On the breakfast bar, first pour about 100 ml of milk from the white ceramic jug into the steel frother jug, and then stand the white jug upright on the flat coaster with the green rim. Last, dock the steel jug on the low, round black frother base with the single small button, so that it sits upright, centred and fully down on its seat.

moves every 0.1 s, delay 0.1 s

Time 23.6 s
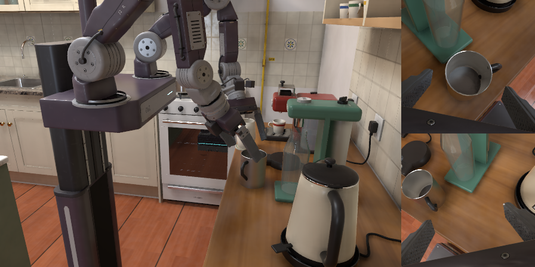C520 R527587447549582528550500413109e478470433 L539601499522582447408500461110e511483536

L500503499
L501507497
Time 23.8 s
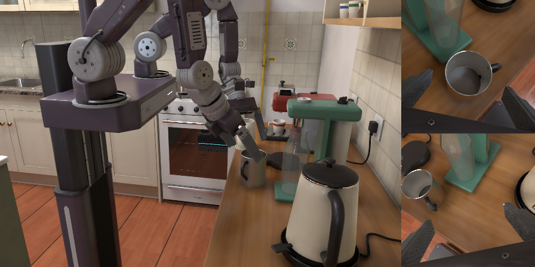C520 R527587447549582528550500413109e478470433 L539601499522582447408500461110e512483536

L502515493
L504522489
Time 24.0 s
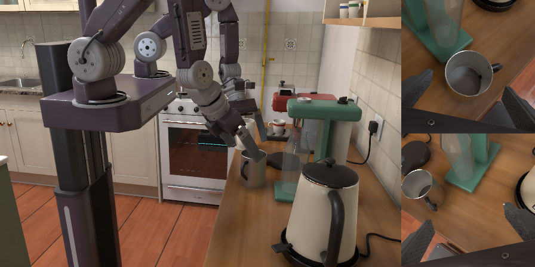C520 R527587447549582528550500413109e477470433 L540603498522582447408500461110e514486534

L505528486
L506531485
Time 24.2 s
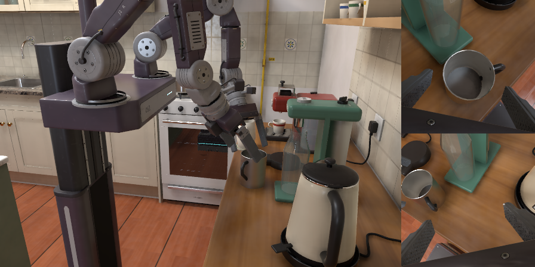C520 R527587447549582528550500413109e477470433 L541609495522582447408500462110e516492532

L505528487
L503521490
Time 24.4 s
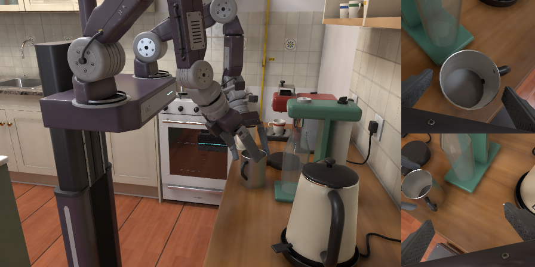C520 R527587447549582528550500413109e477470433 L542616492522582447408500462110e519498529

L502514494
L501508496
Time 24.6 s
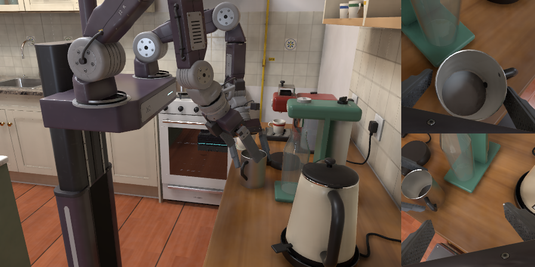C520 R527587447549582528550500413109e477470433 L543620490522582447408500462110e520502527

L500504498
hold
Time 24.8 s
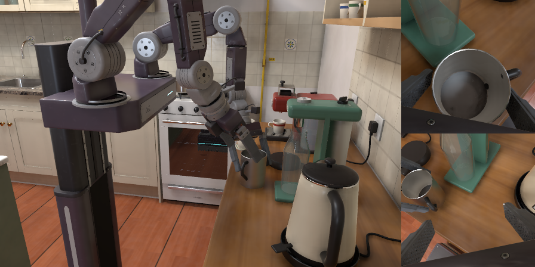C520 R527587447549582528550500413109e477470433 L543622489522582447408500461110e520503527

hold
L499499501500500500460
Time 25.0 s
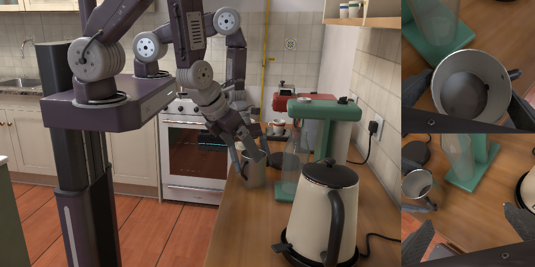C520 R527587447549582528550500413109e477470433 L544622489522582447408500461110e520503527

L499499501500500500460
L499499501500500500460
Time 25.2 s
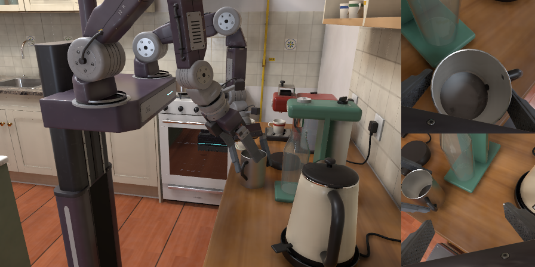C520 R527587447549582528550500413109e477470433 L544622489522582447408500461093e520503527

L499499500500500500490
L499498500500500500490
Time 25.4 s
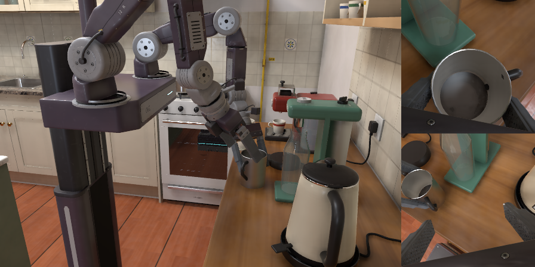C520 R527587447549582528550500413109e477470433 L544622489522582447408500461087e520503527

L499494500500500500490
L499487500
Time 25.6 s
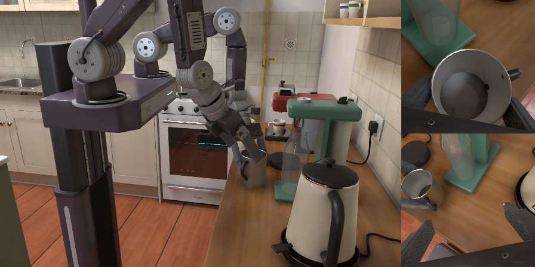C520 R527587447549582528550500413109e477470433 L544622489522582447408500461087e520502527

L499477500
L499470500
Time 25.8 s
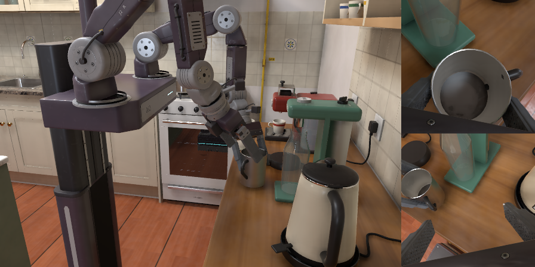C520 R528587447549582528550500413109e477470433 L544619489522582448408500461088e518498527

L499473500
L498481501
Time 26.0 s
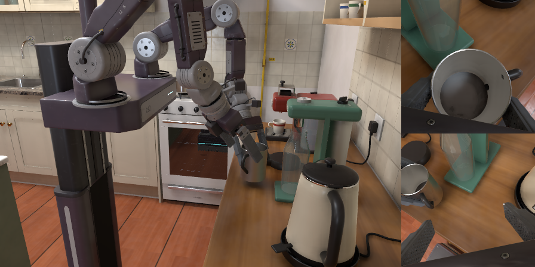C520 R527587447549582528550500413109e477470433 L544612489522582448408500461088e516493527

L499490500
hold
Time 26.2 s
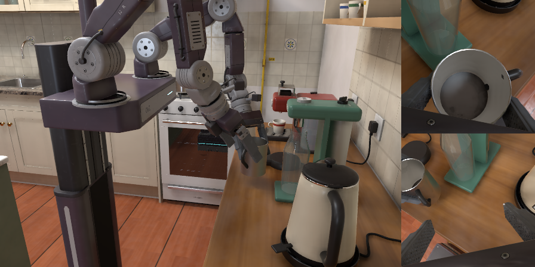C520 R527587447549582528550500413109e477470433 L543609489522582448408500461088e515491528

hold
hold
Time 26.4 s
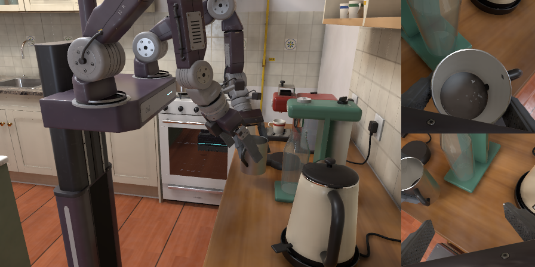C520 R527587447549582528550500413109e477470433 L544609489522582447408500461088e515491528

hold
L502498505500499500500
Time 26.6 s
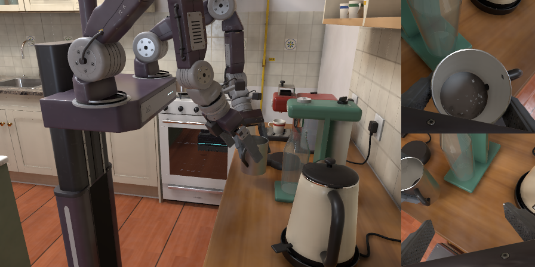C520 R527587447549582528550500413109e477470433 L544609489522582447408500461088e515491528

L508498511500497500500
L518498520499495499500
